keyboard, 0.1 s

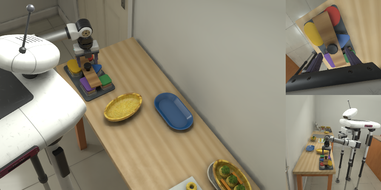R -210 1294 1190, 0 100 0, 95 0 32, 72. Base. Camera 1418, 4 79 61, 100 -5 0

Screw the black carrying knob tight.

> d2 r20 s10 z22
